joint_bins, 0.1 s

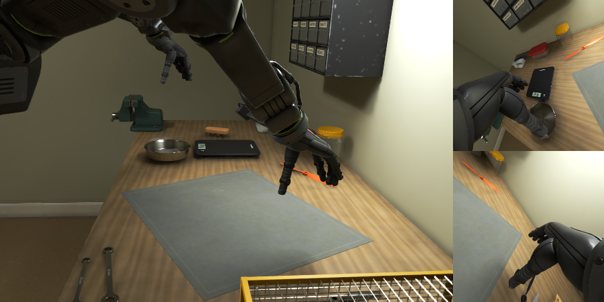R joints 32 108 -63 115 48 -28 65, 396 -520 157, 5 -1 -100, 94 -35 5, 81, tips 13 -10 103, 18 89 104, 3 90 105, -11 90 102, -24 88 86. L joints 111 16 -111 95 71 -67 85, 569 -5 275, 0 0 -100, -100 0 0, 81, tips 13 10 103, 18 -89 104, 3 -90 105, -11 -90 102, -24 -88 86. Torso joints 824. Camera -202 -826 426, 74 60 -31, 64 -77 3

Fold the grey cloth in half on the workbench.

129 128 127 128 128 128 127 255 128 128 128 128 128 128 128 128 128 128 128 128 128 128 128 128 128 128 128 128 128 128 255 128 128 128 128 128 128 128 128 128 128 128 128 128 128 128 128
